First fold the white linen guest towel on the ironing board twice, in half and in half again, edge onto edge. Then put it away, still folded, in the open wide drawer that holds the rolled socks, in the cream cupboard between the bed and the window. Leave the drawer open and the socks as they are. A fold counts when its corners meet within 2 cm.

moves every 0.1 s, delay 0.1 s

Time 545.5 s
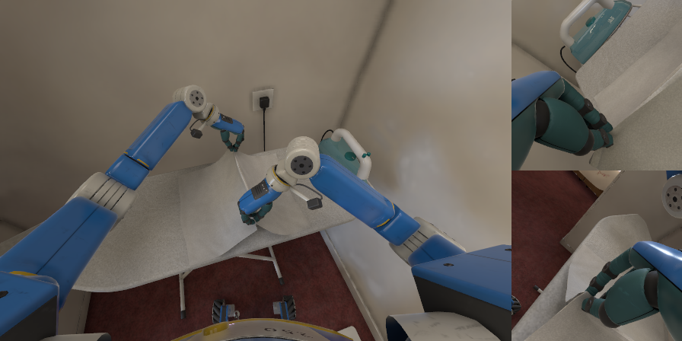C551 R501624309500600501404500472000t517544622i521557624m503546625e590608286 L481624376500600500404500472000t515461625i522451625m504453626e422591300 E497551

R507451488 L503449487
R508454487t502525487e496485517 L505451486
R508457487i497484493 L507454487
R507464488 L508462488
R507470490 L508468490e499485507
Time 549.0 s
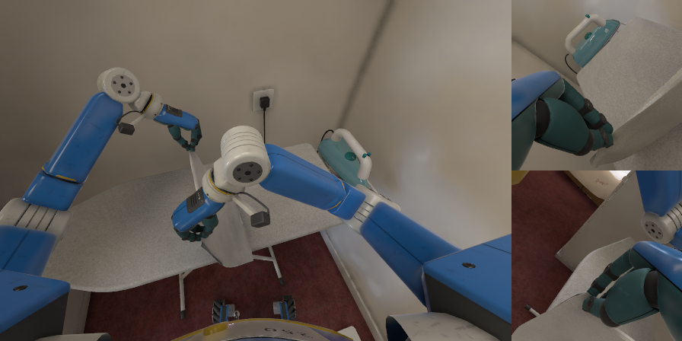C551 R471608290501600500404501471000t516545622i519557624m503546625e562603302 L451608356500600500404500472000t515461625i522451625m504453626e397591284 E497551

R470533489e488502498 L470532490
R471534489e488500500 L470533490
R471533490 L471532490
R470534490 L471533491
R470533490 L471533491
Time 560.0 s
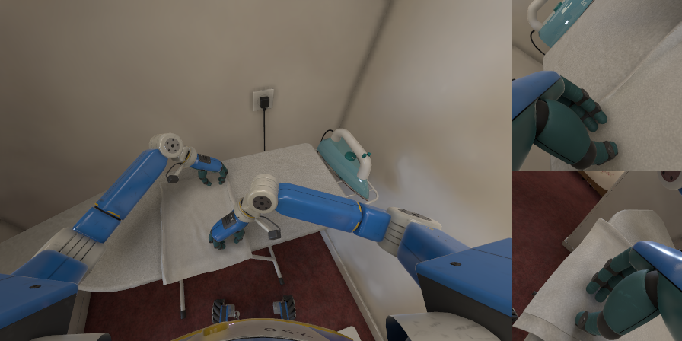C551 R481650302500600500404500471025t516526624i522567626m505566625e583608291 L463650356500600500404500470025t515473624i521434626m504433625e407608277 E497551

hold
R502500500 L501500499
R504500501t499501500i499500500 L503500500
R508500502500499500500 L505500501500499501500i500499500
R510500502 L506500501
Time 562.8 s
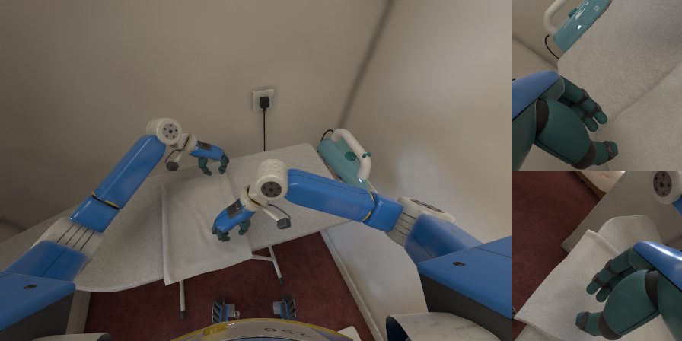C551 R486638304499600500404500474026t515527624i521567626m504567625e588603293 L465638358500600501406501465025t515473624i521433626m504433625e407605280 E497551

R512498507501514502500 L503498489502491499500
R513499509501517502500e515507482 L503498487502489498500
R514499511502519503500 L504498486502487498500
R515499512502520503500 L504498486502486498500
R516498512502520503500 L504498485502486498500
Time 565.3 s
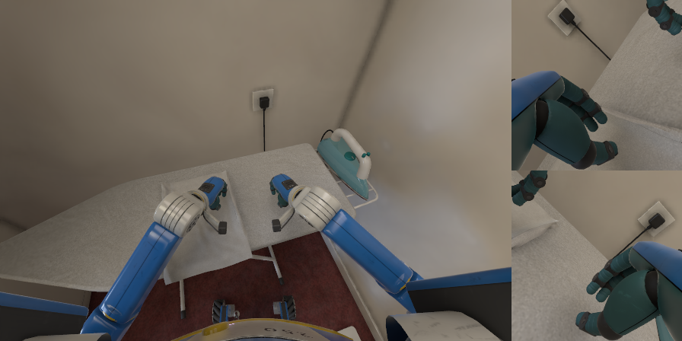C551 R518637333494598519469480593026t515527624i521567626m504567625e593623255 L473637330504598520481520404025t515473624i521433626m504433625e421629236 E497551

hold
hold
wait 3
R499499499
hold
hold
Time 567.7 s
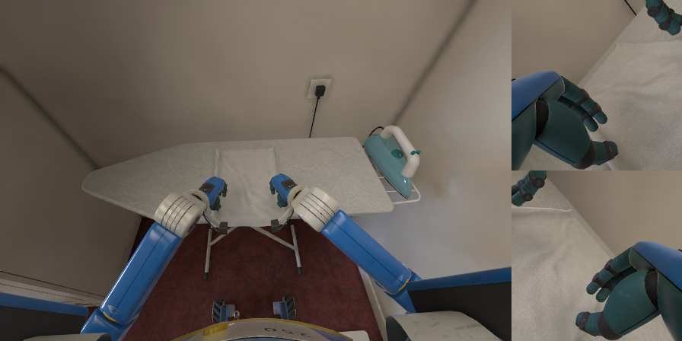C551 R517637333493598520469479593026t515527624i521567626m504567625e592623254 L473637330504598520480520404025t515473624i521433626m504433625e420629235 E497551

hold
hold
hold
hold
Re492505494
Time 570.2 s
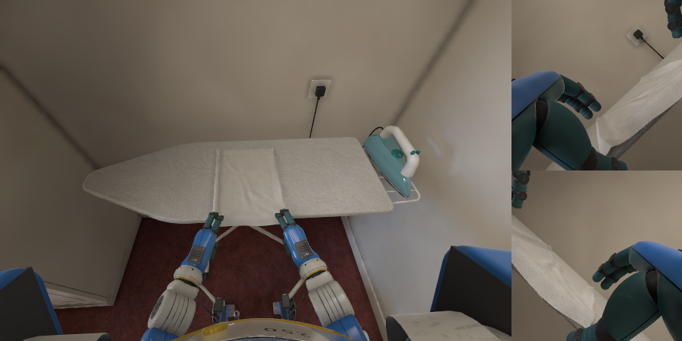C551 R521648310477568570479426564070t515505624i521589625m504589625e564615186 L472648308515567573486574434070t515496625i521411625m504411625e447614179 E497551

R501511498519500506500 L501511497519500495500
R500510499519499506500 L500511499519500495500e524507515
R499509500519499506500e492512517 L500510500520500496500e507512519
R499509500519500507500e499514522 L499509500520500496500e498515522
R500509500519500507500e504516526 L499508500519500496500e493516524
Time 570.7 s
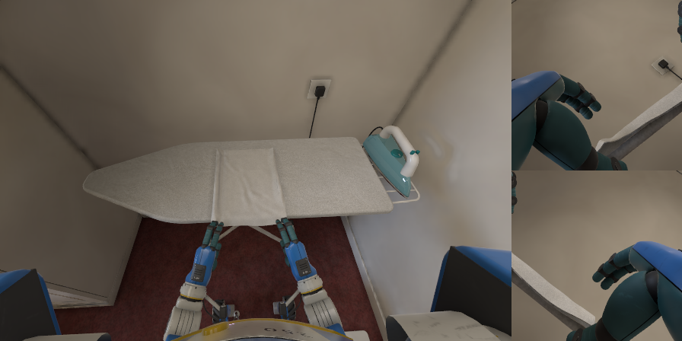C551 R520652310471538588488407536070t515505624i521589625m504589625e557619192 L472652307518538591492593463070t515496625i521411625m504411625e460618186 E497551

R501508500518500506500e508516528 L499508500518500496500e488517526
R501507501517500505500e509516530 L500507501517500496500e486517527
R500506501514500504500e509514529 L500506501515500497500e485515526
R499505501512500504500e509511527 L500504502512500497500e485512523
R499503501509500503500e508508521 L499503501509500498500e487509519
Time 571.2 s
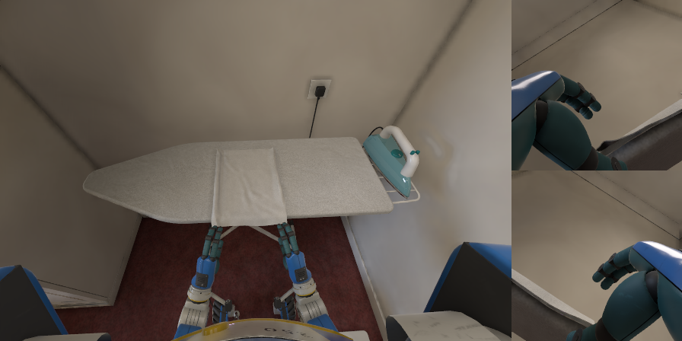C551 R520655310469510594497401510070t515505624i521589625m504589625e560625203 L472655307520510598498599490070t515496625i521411625m504411625e454624196 E497551

R500501501506500502500 L500502501506500499500
R500500500503500501500
L500499500501500500500
hold
R500499500
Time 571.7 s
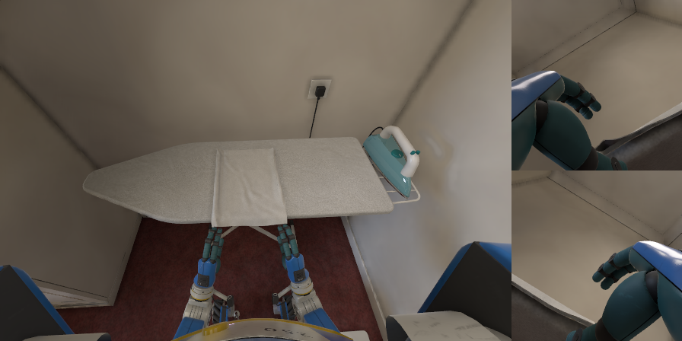C551 R520656310468500595500400500070t515505624i521589625m504589625e562628210 L472656307520500598500600500070t515496625i521411625m504411625e451627202 E497551

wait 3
R500499500 L499499500
hold
hold
R499499500
hold
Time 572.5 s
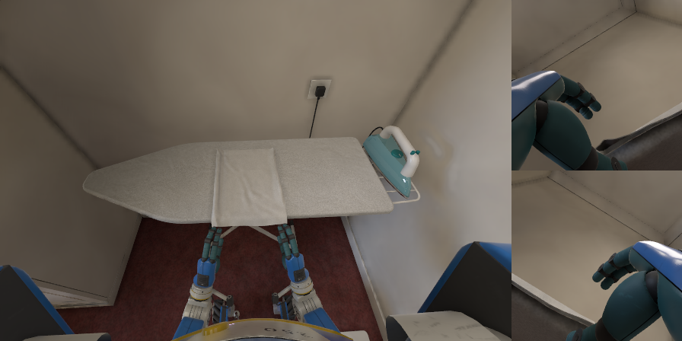C551 R520656310468500595500400500070t515505624i521589625m504589625e562628210 L472656308520500598500600500070t515496625i521411625m504411625e451627202 E497551

hold
R500499504t500506500i500495500m500495500e505501506 L500499504t500496500i500505500m500505500e494502505
R500498509e508503510 L500498509e491503508
R499497516t500506500i500495500m500495500e510504515 L500497516t500496500i500505500m500505500e488505513
R498497519t500505500i500495500m500495500e510505517 L500497519t500496500i500505500m500505500e488506515
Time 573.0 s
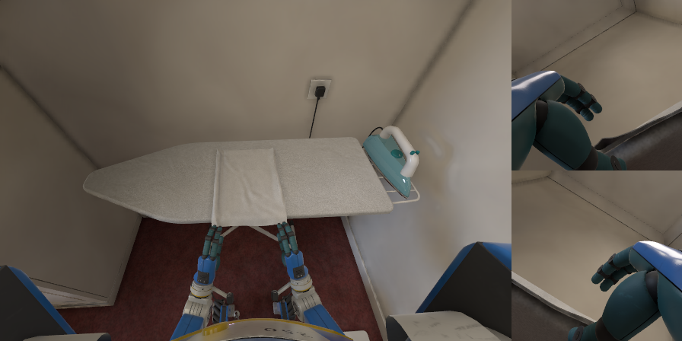C551 R520656313468500595500400500061t515509624i521585625m504585625e563628212 L472656310520500598500600500062t515492625i521415625m504415625e449628204 E497551

R498496519i500498500m500499500e510504518 L499497519500501500500t500496500e486505516
R499497516t501513499i500492499m500496499e506503515 L500497516t500496500i500503500e487504515
R499497511t500504500i500497500m500498500e502502510 L500497512t500498500e489503512
R499498507t501511499i500492499m500494499 L500498507t500492499i500506499m500504499e492502508
R500498503t500494500i500502500m500500501 L500498503t500498500i500502500m500501500e495501504
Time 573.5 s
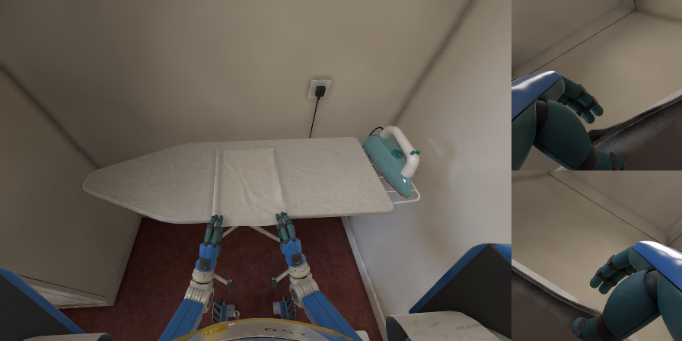C551 R519655321468500595500400500044t515520624i521577625m504579625e567630220 L472655318521500598500600500051t515487624i521421625m504420625e442630211 E497551

Rm500501500 Li500499500
Rt499492501 Lt500503500m500498500
Rt500497501 Lm500499500
Lt500501500
Rt500506500i500496500m500495500 Lt500495500i500505500m500505500
hold
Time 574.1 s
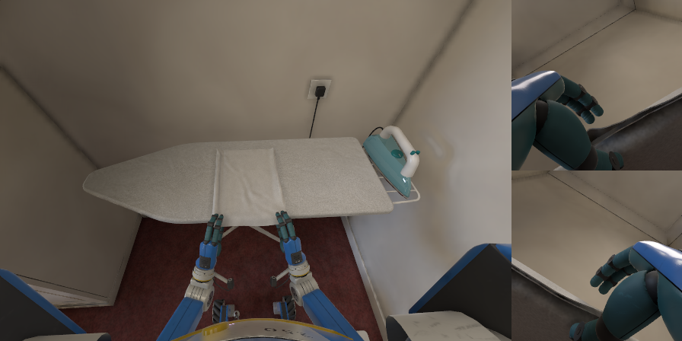C551 R520655322468500595500400500052t515513625i521580625m504580625e567630220 L472655319521500598500600500052t515487624i521420625m504420625e442630211 E497551

Ri500496500 Lt500495500i500505500m500505500
Rt500505499i500496500m500495500 Lt500496500i500505500m500505500
Ri500496500 Lt500496500i500505500m500505500
Rt500504500i500496500m500495500 Lt500496500i500505500m500505500
Rt500499500i500496500m500495500 Lt500495500i500505500m500505500
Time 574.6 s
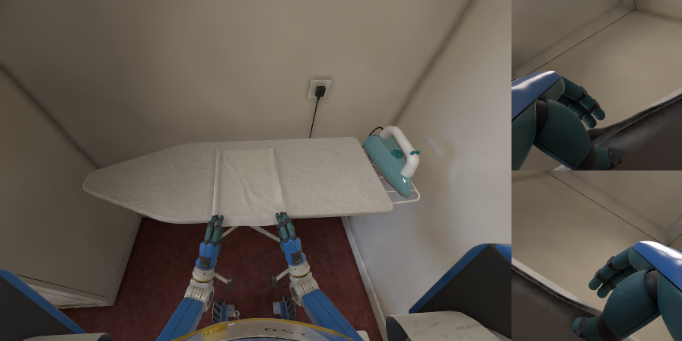C551 R520655322468500595500400500037t515520624i521573625m504572625e567630220 L472655319521500598500600500037t515481625i521429625m504429625e442630211 E497551

Ri500497500 Lt500495500i500505500m500505500
Ri500496500m500495500 Lt500495500i500505500m500505500
Rt500499500m500495500 Lt500500499i500505500m500505500
Ri500497500 Li500505500m500505500
Ri500497500m500495500 Li500505500m500505500
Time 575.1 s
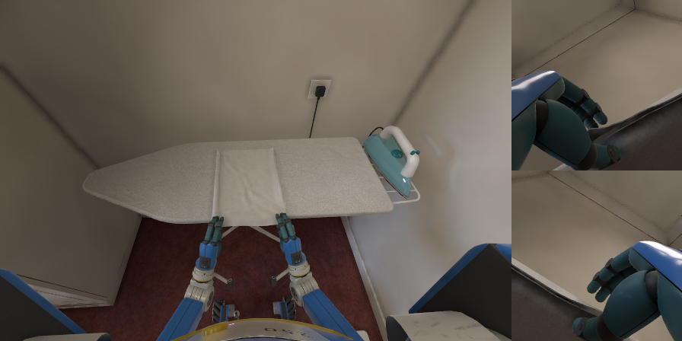C551 R520655322468500595500400500033t515519624i521568625m504566625e567630220 L472655319521500598500600500028t516479625i521435625m504435625e442630211 E497551

Ri500497500m500495500 Lt500499500i500505500m500505500
Ri500497500m500495500 Lt500499500i500505500m500505500
Ri500497500m500495500 Li500505500m500505500
Ri500497500m500495500 Li500505500m500505500
Ri500496500m500495500 Li500505500m500505500
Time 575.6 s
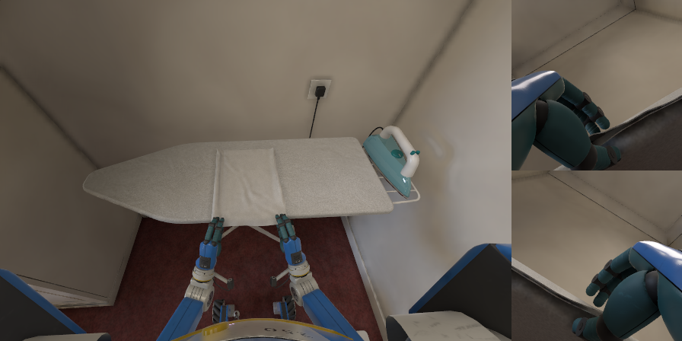C551 R520655322468500595500400500027t515519624i521563625m504558625e567630220 L472655319521500598500600500022t516480624i521443626m504443625e442630211 E497551

Rm500495500 Li500506500m500505500
Ri500496500m500495500 Li500506499m500506499
Ri500496500m500494499 Li500506498m500502499
Ri500496500m500494499 Lt500488499i499506498m500504498
Ri500496500m500498499 Lt501478495i499511495m500508496
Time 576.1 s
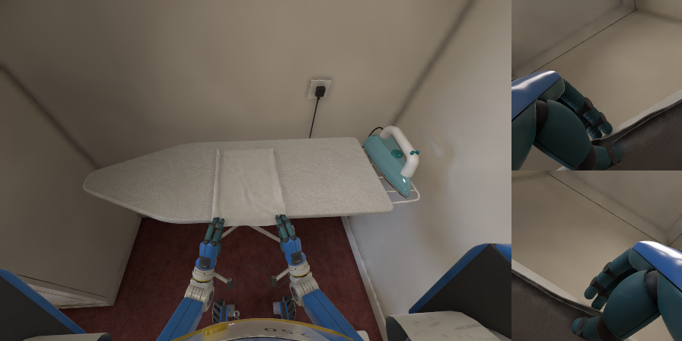C551 R520654322468500595500400500021t515519624i521557625m504553626e567630221 L472654319521500598500600500017t515481624i521451625m504446626e442630212 E497551

Ri500496500 Lt502467491i498517492m501512494
Ri500496500 Lt503464488i498519490m501514493
Ri500495500 Li498514493m501515493
Ri500495500 Lt503464488m501517493
Ri500495499 Lt504463487i499508495
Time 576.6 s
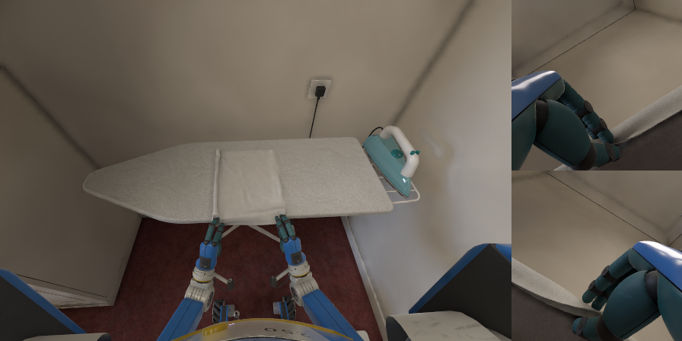C551 R519654322468500595500400500019t515519624i521552626m504554626e567630220 L472655319521500598500600500008t514478625i519464619m502446626e442630211 E497551

Rt500510499m500495498 Lt505462487m504517493
Rt501522496i499490495m500491496 Lt505461486
Rt500507499i500499499m500496498 Lm504517492
Rt501520496i499493497m501491496 L498498502t505460486
R500499501t503531491i499491495m501486494 Lt505469489i499506497m502512494
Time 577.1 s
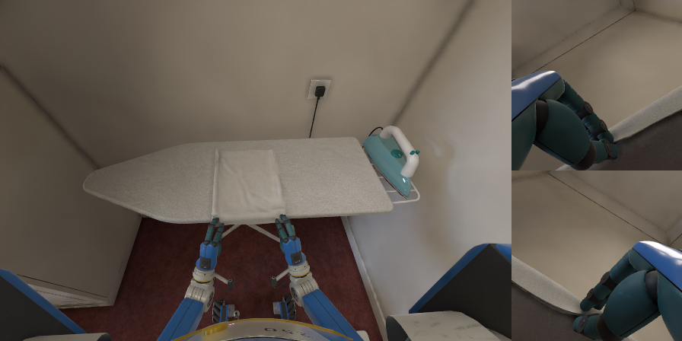C551 R519655322468500595500400500008t515524624i520540621m504553626e567630221 L472654319520499598500600501000t512469624i520463620m503452626e442630212 E497551

Rt503531489i498487492m501486493 Li499507496m501511494
Rt503529489 Lt506471489i499509495
Rt503528489m502487493 Lt507470487
Rm501487494 Li499510494
Rt504526490 Lt507470487m499512493
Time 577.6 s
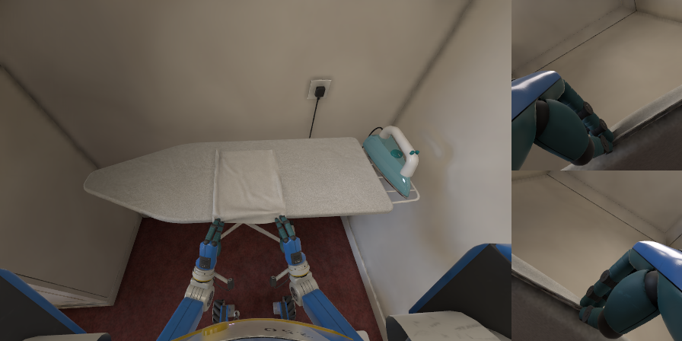C551 R519654322468499595500400499000t515534623i521544623m505549625e567630221 L472654319521499598500600501000t511467624i520463620m506452626e442630212 E497551

hold
R502503503499501500500t504526489
hold
Rt504526489
hold
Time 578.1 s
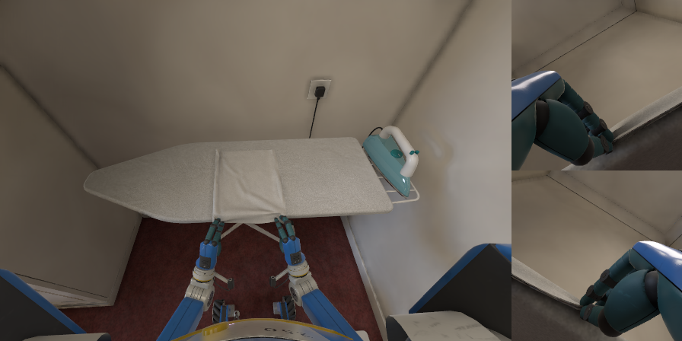C551 R519654322469499595500400499000t514536623i521545624m502547626e567630221 L472654319521499598500600501000t511467624i520462621m505453626e442630212 E497551

hold
hold
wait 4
R502499503 L499498503
R502494503498500500500e509498496 L499493502e493499495
R502486502498500500500e515497493 L499484502498499500500e487497491
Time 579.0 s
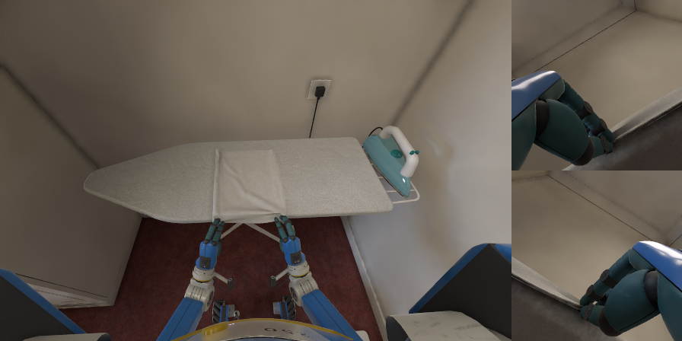C551 R519653322469500595500400500000t514535623i521545624m503546625e568630220 L472653319521500598500600500000t511467624i520463620m505454625e441630211 E497551

R501477500498500500500e515495488 L499476501e482495488
R500467497498500500500e509492480 L499466499498500500500t507469487m500510494e481493485
R501461495498500499500e505491474 L500460496t507472489i499508495m500509495
R501454494498500499500 L500454493498500501500t507471487i499509494m500509494
R501450492498500499500 L500450492498500501500t507469487i499510494
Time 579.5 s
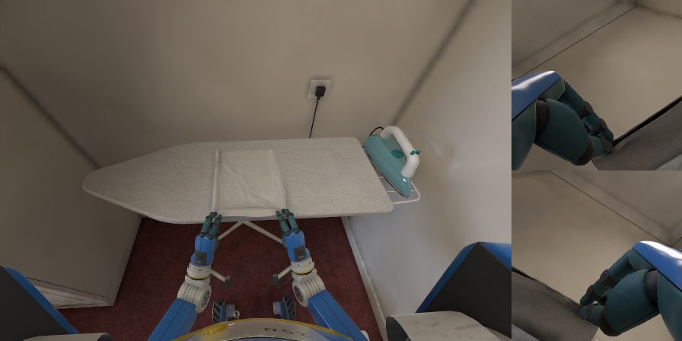C551 R520636320469504595499400504000t514535623i521545624m503545625e573626209 L472636317520504598499600496000t511467624i520462620m504455625e434626201 E497551

R501448490 L500448490498500501500
R501449489499500500500 L500449489
R501451489499500500500 L500451489499500500500
R501453490499500499500 L500454490499500500500
R501460491499500499500 L500461490499500500500
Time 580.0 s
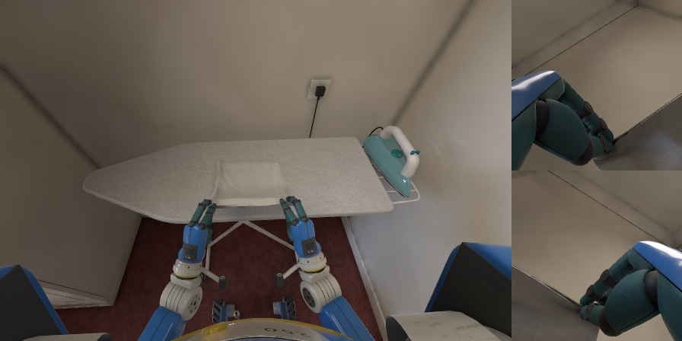C551 R520612315469508595498400507000t514535623i521545624m503545624e575620198 L472612313520508598499600492000t511467624i520462621m505454625e433620189 E497551

R500467492 L500467491
R500476493 L500475494500500500500
R500483495 L500483496
R501490498 L500490498500500500500
hold
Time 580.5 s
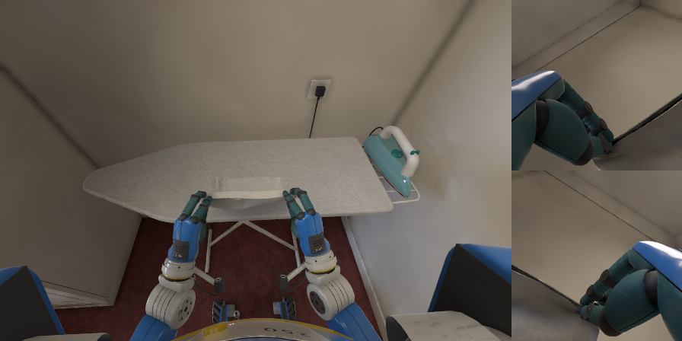C551 R520601313469508595497400508000t514535623i521545624m503545624e575618194 L472601310520509598498600492000t511467624i520462621m505454625e433618185 E497551

hold
hold
hold
hold
hold
hold
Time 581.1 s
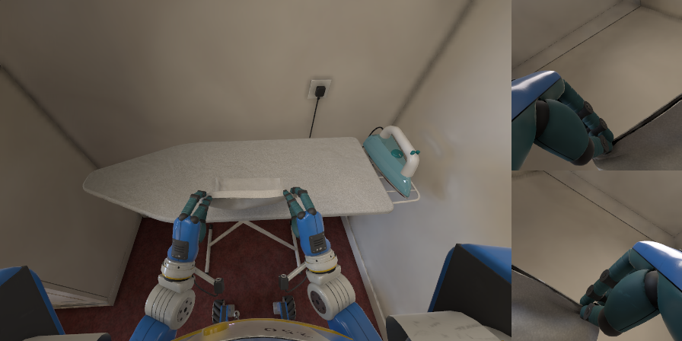C551 R520600313469508595497400508000t514535623i521545624m503545624e575618194 L472600310520509598498600492000t511467624i520462621m505454625e433618185 E497551

hold
R500499496 L500499494
R500499492 L500499489
R501499490 L500499486
R501499491 L500499487
L500499492
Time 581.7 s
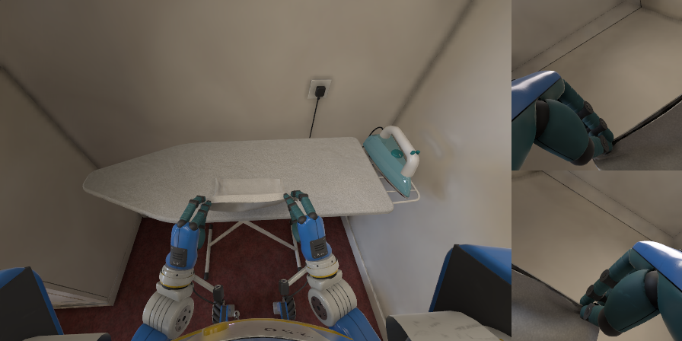C551 R520600309469508595497400508000t514535623i521545624m503545624e576616191 L473600305520509598499600492000t511467624i520462621m505454625e433615181 E497551

hold
R500500500499500500500
hold
hold
hold
